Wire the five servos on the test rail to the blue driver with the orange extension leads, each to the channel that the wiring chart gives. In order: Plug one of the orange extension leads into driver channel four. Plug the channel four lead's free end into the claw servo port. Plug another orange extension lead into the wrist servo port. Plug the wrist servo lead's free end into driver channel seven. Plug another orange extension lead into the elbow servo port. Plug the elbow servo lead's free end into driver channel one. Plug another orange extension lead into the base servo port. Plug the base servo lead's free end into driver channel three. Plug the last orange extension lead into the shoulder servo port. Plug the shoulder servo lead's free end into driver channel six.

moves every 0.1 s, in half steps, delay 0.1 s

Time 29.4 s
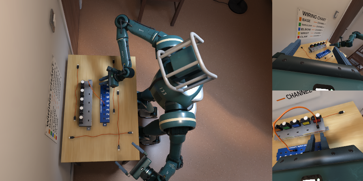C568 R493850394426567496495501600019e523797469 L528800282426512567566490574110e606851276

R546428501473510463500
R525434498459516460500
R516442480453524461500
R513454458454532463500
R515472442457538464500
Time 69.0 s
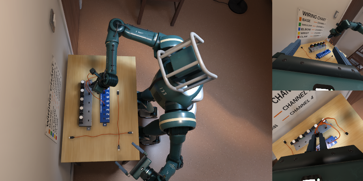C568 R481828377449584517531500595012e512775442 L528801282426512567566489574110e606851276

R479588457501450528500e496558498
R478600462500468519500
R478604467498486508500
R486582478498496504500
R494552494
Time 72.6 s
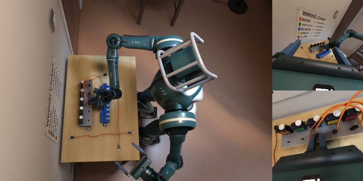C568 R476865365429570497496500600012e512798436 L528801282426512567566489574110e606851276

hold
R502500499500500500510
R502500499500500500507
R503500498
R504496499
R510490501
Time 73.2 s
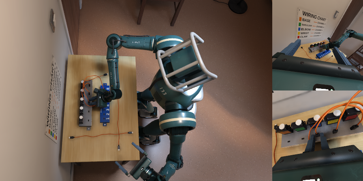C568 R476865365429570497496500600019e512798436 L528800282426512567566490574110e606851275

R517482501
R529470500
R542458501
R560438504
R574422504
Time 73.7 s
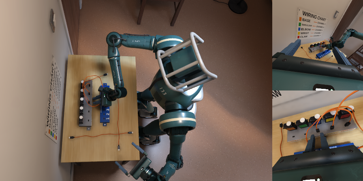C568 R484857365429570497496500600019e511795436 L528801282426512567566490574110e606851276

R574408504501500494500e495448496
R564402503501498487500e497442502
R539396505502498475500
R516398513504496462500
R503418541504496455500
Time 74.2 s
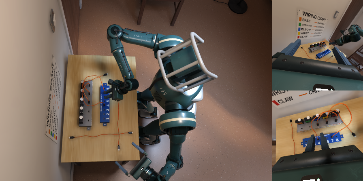C568 R500831366439579497495500600019e511782438 L528800282426512567566490574110e606851276

R497442572503496450500
R495470594504494447500
R495490601503494446500
R494498604504494445500
R495500606507494445500
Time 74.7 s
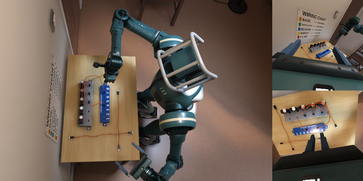C568 R500820388483599498490501599019e518777461 L528801282426512567566489574110e606851276

R495504606509494444500
R496512603509494444500e523494531
R497538586508494447500e512486514 Le500500500
R497566564509494451515e497500495
R500594536509494456500e481528474
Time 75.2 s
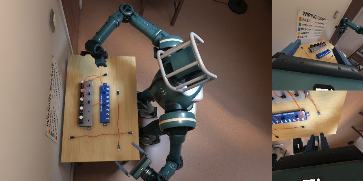C568 R498826414534594505484501599019e525779472 L528800282426512567566490575110e606852275

R500608514508496461500e471554459 Le501498502
R499614503505498475500e479562464
R502616499e488556474
R502588499502500499500e495540484
R500550500e496520491
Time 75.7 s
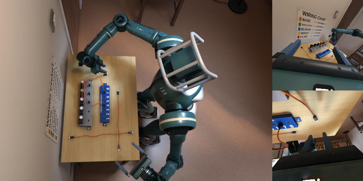C568 R498855418556583510482500598034e520791464 L528801282426512567566489574110e606851276

R499524498e499510496
hold
R500502500
hold
hold
hold
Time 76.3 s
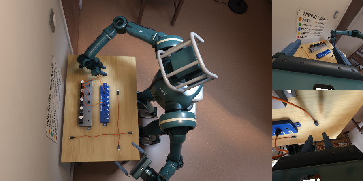C568 R498860418555583510482500598034e520794463 L528801282426512567566489574110e606851276

hold
R500524500498498501494
R499548498498496504500
R499558498
R498552501499498503500
R501534502499500503500
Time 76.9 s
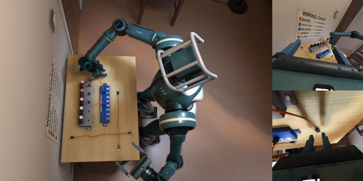C568 R498869418554584511480500598028e520798462 L528801282426512567566489574110e606851276

R500514500499500503500
hold
hold
R500500500
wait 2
R500504500499502506500
R500508500499504510472
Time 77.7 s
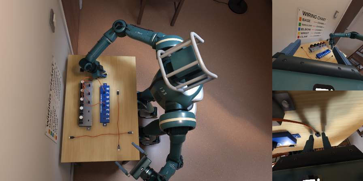C568 R498872418552585511480500598028e520800461 L528801282426512567566490574110e606851276

R500508500500504507500
hold
R500500500
hold
hold
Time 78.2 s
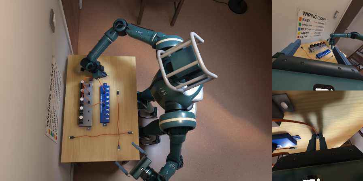C568 R498874418549587509482500598012e521800463 L528801282426512567566490574110e606851276

R500496500
R500476500e499482506
R500450500499500503500e499468513
R498420501497500509500
R498396501497502517500
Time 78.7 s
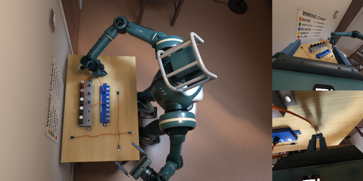C568 R498866418547588509482500598012e521797465 L528801282426512567566489574110e606851275

R498386501496504524500
R500386500496502527500e527442542
R501388497496502527500e527440535
R499392491495504529500
R500410464496504531500
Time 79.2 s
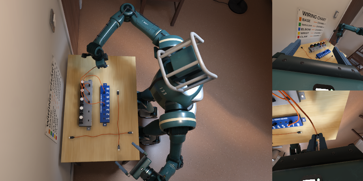C568 R498836417524597504484500599012e527781476 L528801282427512567566489574110e606851276

R501428432496502534500
R501460406494502535500
R501486392494504535500e464476449
R500498387495504537500e458476432
R502500386495504539500e457480420
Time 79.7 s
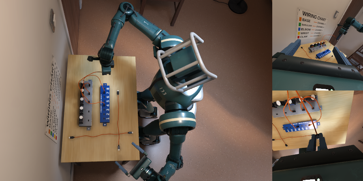C568 R498822395492600499487500599012e524773470 L528800282426512567566490574110e606851275

R502500386495502539500e459482412
R502500386495502539500e463480400
R503502388494504538500
R502502386495504537500
R502504386495504537500
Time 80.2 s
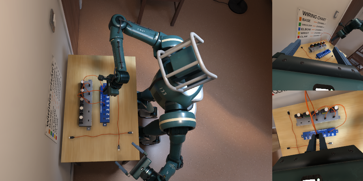C568 R499823364457590496491500600012e514767444 L528801282426512567566489575110e606851275

R501512392497502535500
R502542415497502535500
R502574441498504533500
R499596469498504530500
R501608490499502527500
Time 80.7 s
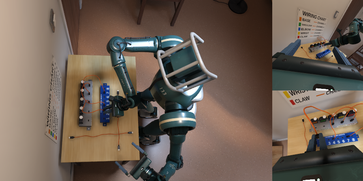C568 R500834341430572496494500600012e513770412 L528801282426512567566490575110e606851275

R501612502498502525500
R501608502498502523500e509590463 Le501500502
R501580502500500514500e508578480
R501548502500500507500e504556499
R501522502e501538509
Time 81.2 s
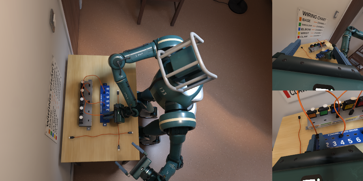C568 R500859340417556496495500600012e515790400 L528800282426512567566490575110e606851275

R501510502e502526506
Re501512504
hold
hold
hold
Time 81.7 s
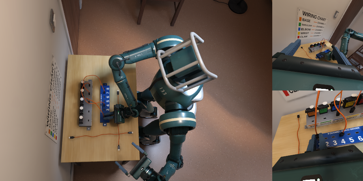C568 R500861341417556496495500600012e515796402 L528800282426512567566490574110e606851276

hold
hold
hold
hold
R500502500
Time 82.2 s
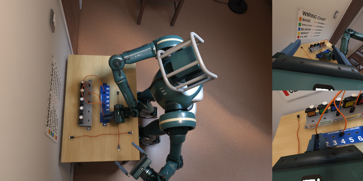C568 R500862341417556496495500600012e515796402 L528801282426512567566490574110e606851276

R499506498499500503500
R501508497499502506500e506520494
R501508497500502507500e505522497
R502510499e504520499
R500510500499500503500e504520502
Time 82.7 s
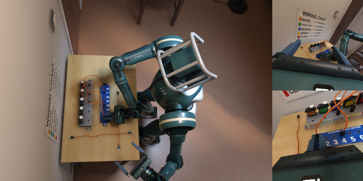C568 R500863340415553497496500600012e516799401 L528801282426512567566489574110e606851275

R500510500e502516506
R497510499
R497510499
R496512501
R496516501
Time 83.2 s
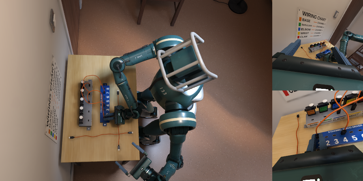C568 R500865340414552497496500600012e517802401 L528800282426512567566490574110e606851276

R497518499
R500518500
R500518500e503518508
R500516500e502522513
R500518500e502522513
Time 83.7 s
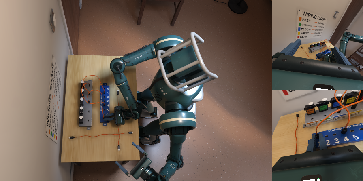C568 R500867340414551497497501600012e517804401 L528800282426512567566490574110e606851276

R500520500e502518511
R500522500
hold
hold
hold
R500510500
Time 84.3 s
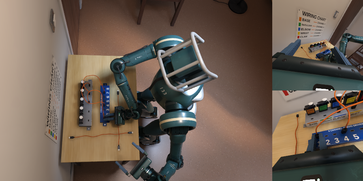C568 R500867340413550497497501600012e518807402 L528800282426512567566490574110e606851276

R502502499
hold
R502500499
hold
hold
hold
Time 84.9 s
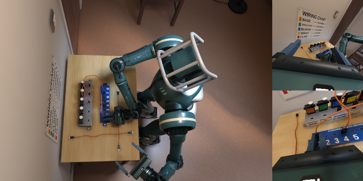C568 R500867340415552497496500600012e517807403 L528800282426512567566489574110e606851275

hold
R503502498500498500510 L477510508500500500460
R503504498500500500507 L452518517504500502460
R505502497499500498500 L434524524524506508460
R504498499 L428530526545512514460
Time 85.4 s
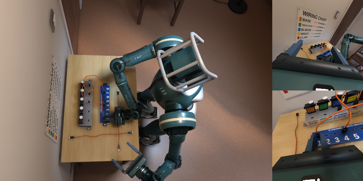C568 R501868340415552497496500600019e517807403 L521803284427509568567488574093e604852276

R510492501 L428530526558514515460
R520486501 L435526526563514512460
R534478501 L440524522565516508463
R544464502501500497500 L444522520566516502500e449516579
R542434501499502491500 L447520521565518498500
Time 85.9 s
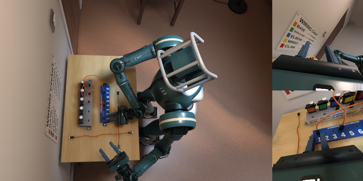C568 R507864340415553496496501600019e518807402 L503810291439461569578461548048e591860295

R533406502495504484500 L449520521566518495500
R517390501491506479500e482444517 L450520518566518491500
R502386503492508477500e478408517 L452518517563520487500e487500539
R493388512491508475500e480376528 L452518517563520483500e506500513
R491396527488510474500e487366549 L453520516562520478500e514502507
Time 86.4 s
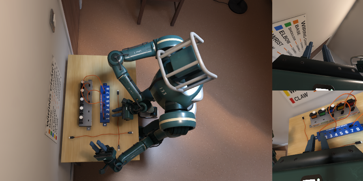C568 R513837341426567496501507600019e514793405 L489815296445429544579439501034e582861312

R487426561486512475500e492390586 L454518518560520475500e514502510
R482460596486512475500e492444627 L454518518559520473500e517502503
R478486612485514477500e498492650 L456518517558520469500e518502505
R476498616486514478500 L456520517556520465500e515502509
R477502615486514483500 L456518517554520462500e514500510
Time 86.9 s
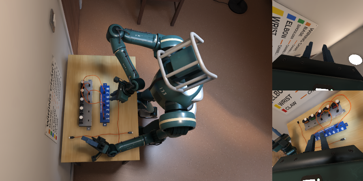C568 R508823362442581493515519597019e511772432 L477820300432428514558435450034e585861314

R477502618488516486500 L453518516554518458500e512500507
R477500618491518489500 L453518516551516457500
R476500616495518492500 L453520516549516454500
R477502618498520497500e576522608 L452520515545514449500
R476502621501520502500e584522598 L454522514543512445500
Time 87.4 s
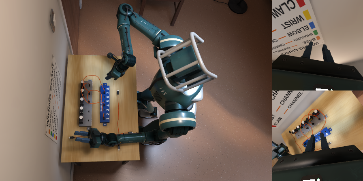C568 R501823395450586493532526591019e524776471 L464825305409458499522453414034e587862314

R475500622507518503500 L455530515539510443500
R475500622509516503500 L458538513535508441500
R475502622513516506500 L468552509532506439500
R476502624517516508500 L480560506528504436500
R476500624521512510500 L489568502523502433500
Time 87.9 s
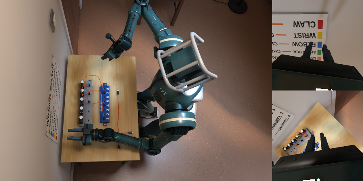C568 R494823428446584508545521587019e548781493 L453835309401511501497482402034e577858296

R475500622522510512515 L496574501517500431500
R475502622523508509500 L499580498513496432500
R475508619524508508500 L501582497508496435500
R480532604524506508500 L503564501504496455500
R485556579523504506500 L503542501501498476500
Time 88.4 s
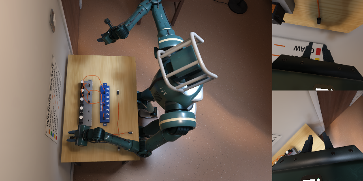C568 R488825461441575529551507586034e568784502 L452855309424565505493499400034e562852292

R492556543516502506500 L500522500501500490500
R498542511 L499510498
R501522497
R501508497 L500502500
R500502500
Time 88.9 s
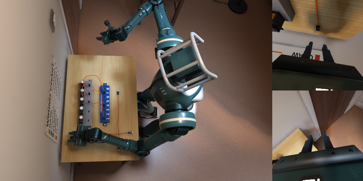C568 R486836469439570537552500585034e571786503 L452860309429570505493500400034e559851293

hold
R500500500502500499500
hold
hold
hold
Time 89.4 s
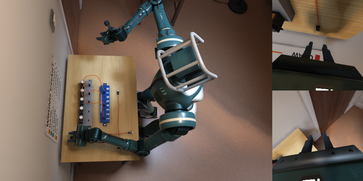C568 R486836469439570537552499585034e571786503 L452860309429570505493500400034e559851293

hold
L510522508500504500494
L518544517501510502500
L516556513501512502500
L506552506501508502500
L502534503500504500500
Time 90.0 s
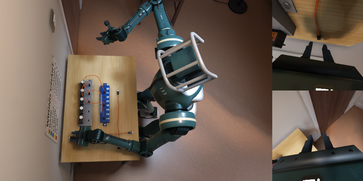C568 R486836469439570537552499585034e571786503 L455869312429569510487500401034e564853293

L501514502
hold
hold
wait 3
L497506499
L494514499499502498472
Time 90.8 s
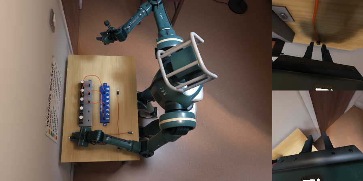C568 R486836469439570537552499585034e571786503 L455872312429569510486500401028e566854292

hold
L499504498
L500500500
hold
hold
L500496500
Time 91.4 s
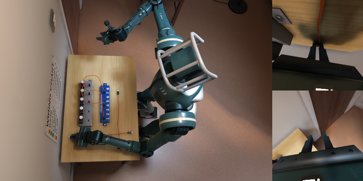C568 R486836469439570537552499585034e571786503 L454874312429570511485500401012e565853292

L503474501
L504452499500506500500
L512446500495530496500
L520452501489554490500
L525460502482564488500e469462442
